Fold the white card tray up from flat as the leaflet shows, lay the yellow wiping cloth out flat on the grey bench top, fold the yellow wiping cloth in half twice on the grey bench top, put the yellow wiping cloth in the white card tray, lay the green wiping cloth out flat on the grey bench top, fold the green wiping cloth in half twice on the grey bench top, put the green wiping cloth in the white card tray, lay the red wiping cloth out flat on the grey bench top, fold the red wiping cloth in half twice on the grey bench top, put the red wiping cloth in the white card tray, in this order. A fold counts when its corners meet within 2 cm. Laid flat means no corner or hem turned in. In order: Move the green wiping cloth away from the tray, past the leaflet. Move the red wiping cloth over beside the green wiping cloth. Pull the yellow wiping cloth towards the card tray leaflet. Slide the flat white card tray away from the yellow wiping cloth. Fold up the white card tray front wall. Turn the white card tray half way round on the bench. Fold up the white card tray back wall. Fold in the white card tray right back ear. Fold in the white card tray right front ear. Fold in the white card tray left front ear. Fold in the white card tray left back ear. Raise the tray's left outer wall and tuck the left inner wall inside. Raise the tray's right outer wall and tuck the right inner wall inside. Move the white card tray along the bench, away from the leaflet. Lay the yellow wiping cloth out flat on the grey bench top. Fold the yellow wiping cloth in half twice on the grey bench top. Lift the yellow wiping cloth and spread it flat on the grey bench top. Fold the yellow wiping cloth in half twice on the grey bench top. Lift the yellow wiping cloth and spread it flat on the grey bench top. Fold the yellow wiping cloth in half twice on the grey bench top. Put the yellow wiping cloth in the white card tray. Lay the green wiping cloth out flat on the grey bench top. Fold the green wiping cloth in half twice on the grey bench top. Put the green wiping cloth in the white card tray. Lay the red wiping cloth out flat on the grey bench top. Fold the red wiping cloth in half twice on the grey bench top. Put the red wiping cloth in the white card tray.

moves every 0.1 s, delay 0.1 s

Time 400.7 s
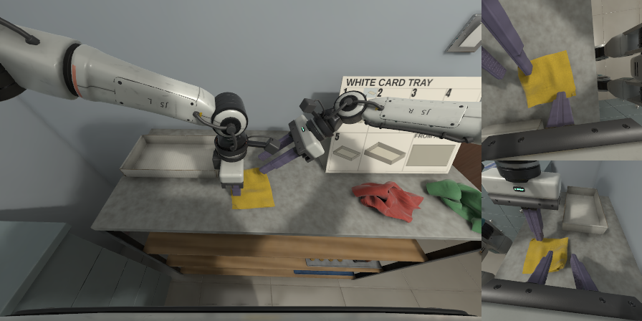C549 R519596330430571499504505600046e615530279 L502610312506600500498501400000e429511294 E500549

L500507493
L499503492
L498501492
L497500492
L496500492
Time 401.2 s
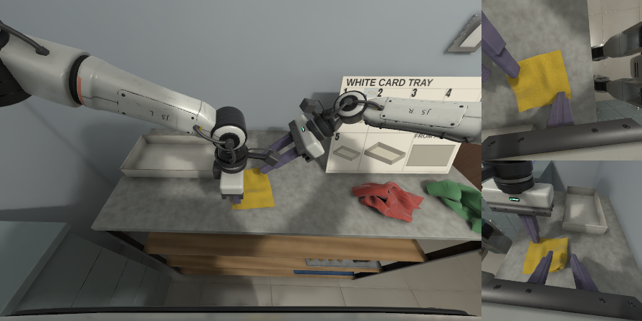C549 R519596330430571499504505600046e615530279 L502613308506600500498501400000e429512295 E500549

L496501492
L497502492
L497503493
L498504496
L499504498
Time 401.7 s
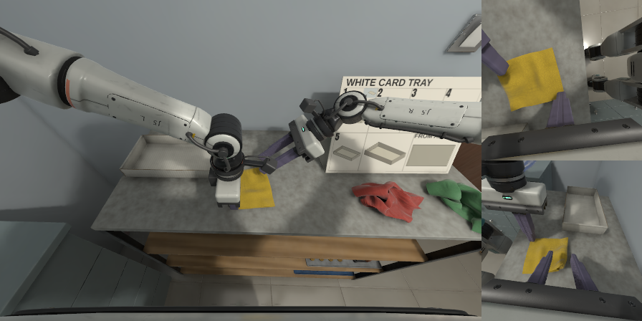C549 R519596330430571499504505600046e615530279 L500614304506600500498501400000e427511294 E500549

L500501500
L500498500
L500492501
L500486502
L500480503
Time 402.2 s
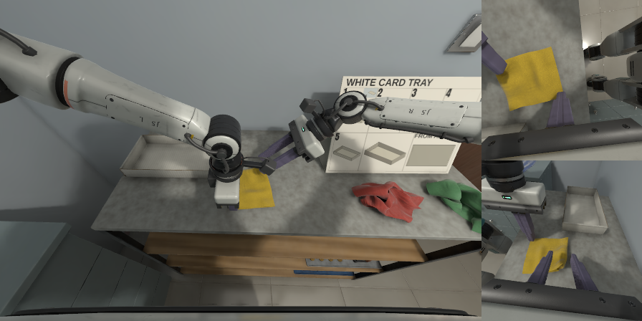C549 R519596330430571499504505600046e615530279 L499613304506600500498501400000e427511294 E500549

L500478503
L500485501
L500495501
hold
hold
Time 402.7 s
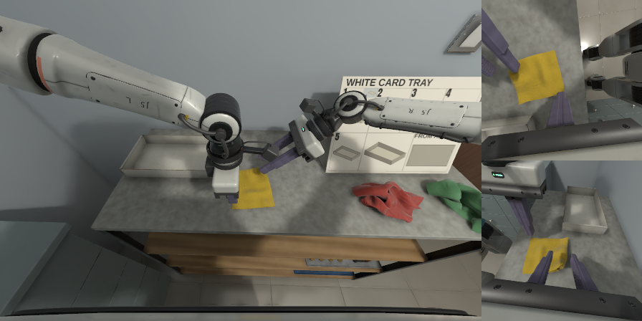C549 R519596330430571499504505600046e615530279 L499605305506600501498501400000e425507292 E500549

R502504483501499500500 L505501503500499499514
R503507467502498500500 L509501505501498497520
R504508463502498500500 L511502506501498496500
R503508466502497500494 L510503505500498496530
R503509471502497500500e510498487 L508504505500497496500
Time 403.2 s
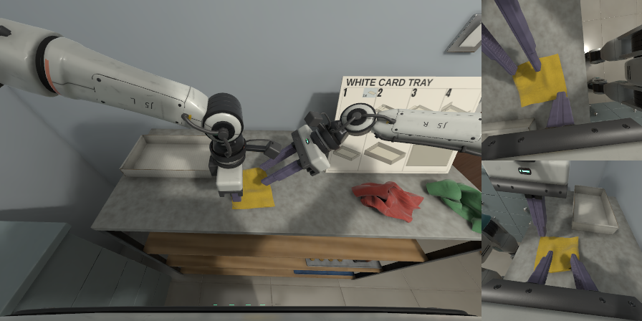C549 R520598321430571500502502600046e620530274 L502605307509600501500501400000e426509293 E500549

R502509476501497500500 L507504504501497495528e498503499
R501508483501497500504 L505504503501498495500
R501509489502497500500 L503504502501498496500
R501510494 L501507501500498498500
R500509499 L500508501
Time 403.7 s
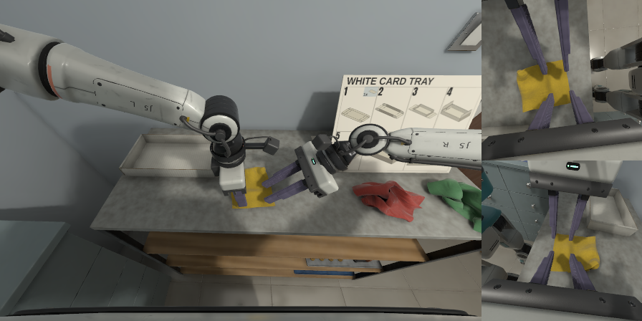C549 R521602308430571499496498600040e624530269 L506607309517598503505502400040e424510293 E500549

R500510500 L500510501
R500511500 L500510501
R500511501 L500511500
R500510501 L501511499
R500506501 L500507499
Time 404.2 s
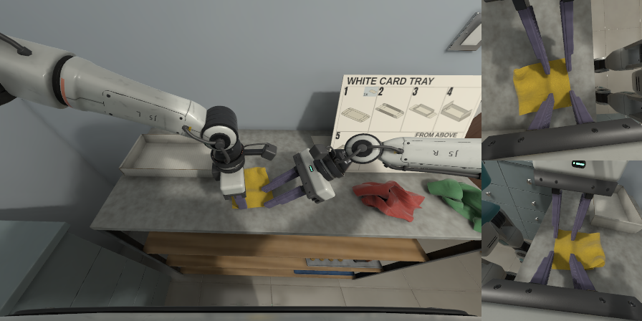C549 R521607308430571498496498600040e624532270 L506612309518598503506502400040e425513294 E500549

L500504499
R501504500
hold
R501504500499500499493 L500504499499500500492
hold
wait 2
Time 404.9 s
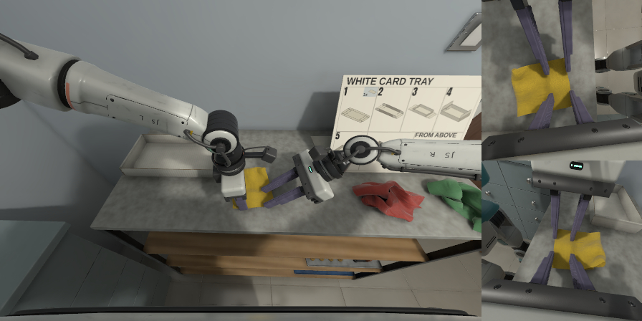C549 R521608308429571499496498600039e624533270 L506613310518598504506503400040e426513295 E500549

hold
hold
R501504499499500499493 L499504499499501500493
hold
R501504499499500499493 L499504498499500500493
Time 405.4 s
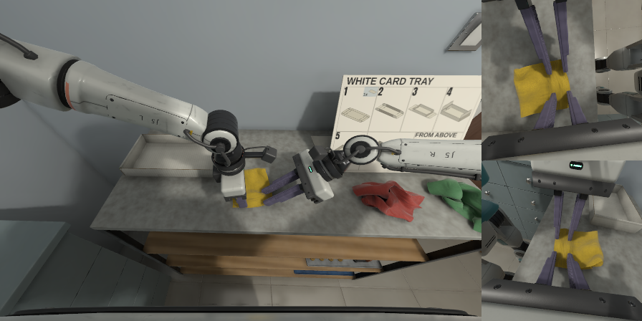C549 R521608308429571499496498600027e624533270 L506613310518598504505503400027e426513294 E500549

hold
R501504499499500500493 L499504498499500500493
hold
R501504500500500499494 L499504499499500500494
hold
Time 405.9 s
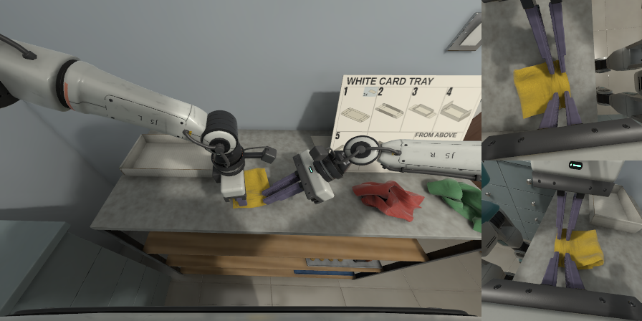C549 R522608308429570498496498600009e624533270 L506613310518598504506503400010e425513294 E500549

R501504500500500499495 L499504499499500501495
R501502500499500499495 L499502499499500501495
R501500500 L499500499
R500498500 L499498500499500500500
R500496500 L499496500
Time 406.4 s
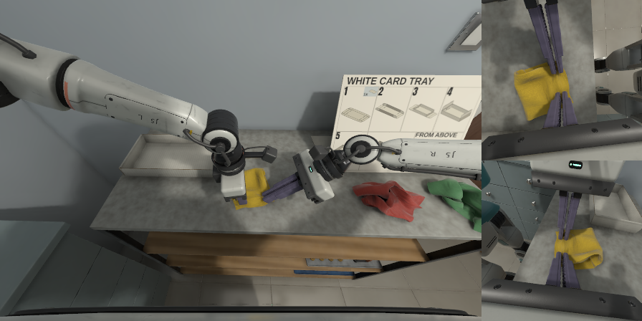C549 R522608308429571498496499600004e624533270 L506612309518598503506502400002e425513294 E500549

R500493500 L500493501
R500491501 L500491501
R500490501 L500490502
R500490501 L500490501
R500494500 L500494500
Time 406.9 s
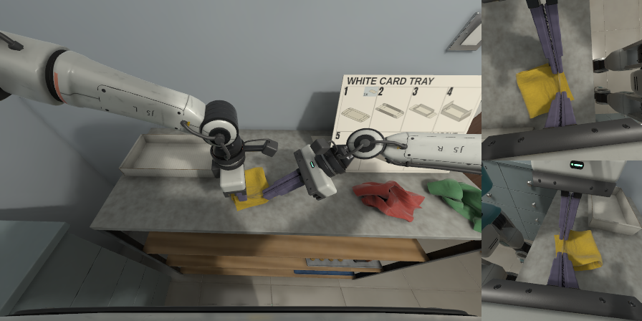C549 R521603308430571498496499600002e624531269 L506608310518598503506502400002e424511293 E500549

R500498500 L500498500
hold
hold
hold
R500494502 L499494502
R500488504500499500500 L498488504500499500500
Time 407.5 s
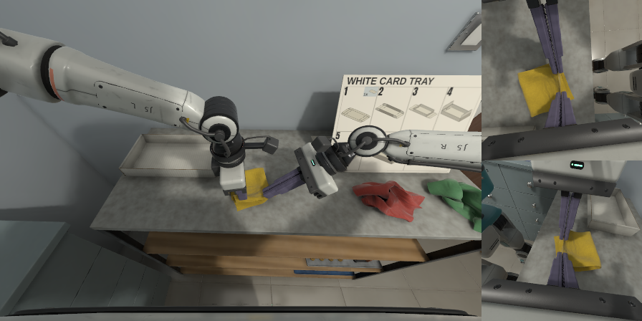C549 R521602308430571498496499600002e624530269 L506607310518598503506502400002e424511293 E500549

R499487506 L498487505
R498489506500499500500 L498490505499499500500
R498492505499498500500 L498492506499498500500
R498495506 L499495506
R499499506500498500500 L498498506500498500500
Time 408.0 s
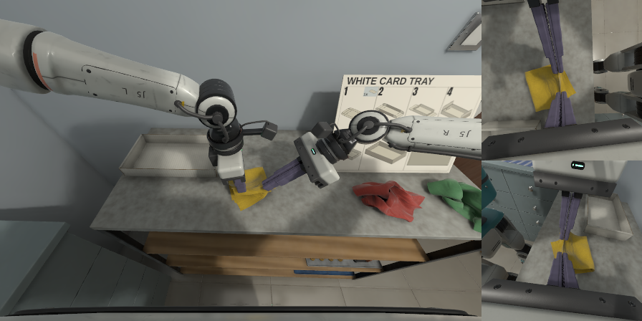C549 R521596311430571496494499600002e623529270 L505601313518598502508501400002e422509292 E500549

R499500507500498500500 L498501506
R498501507500498500500 L498502506500498501500
R499502508500498500500 L498504506500498501500
R499504508500498500500 L498505506500497500500
R498507509500498500500 L498506506
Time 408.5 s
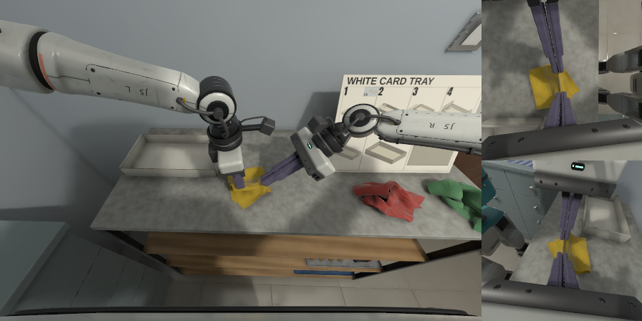C549 R520596315430571493490500599002e620530273 L504602316518598503511501401002e422509292 E500549

R498509509500498500500 L497508507500498500500
R498509509500498500500 L497509507500498500500e502501501
R499505506 L498506504
R500502502
hold
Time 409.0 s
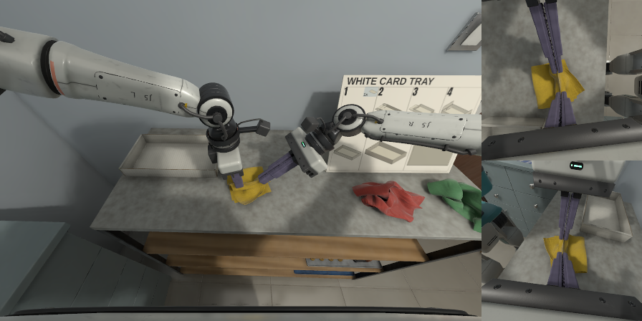C549 R519600319430571491487500599002e617533277 L503605319518598503515501401002e423511293 E500549

hold
R501500500500500499515
hold
R501499500
hold
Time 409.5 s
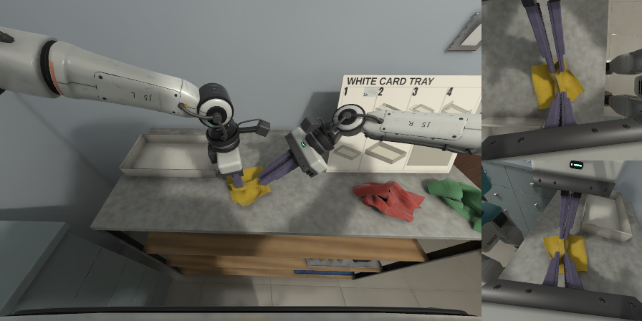C549 R519600319430571491487500599017e617532277 L503605319518598503515501401002e423511293 E500549

R500499501501500500518
hold
R500498500
R505493501 L501498501
R511487502 L500496501
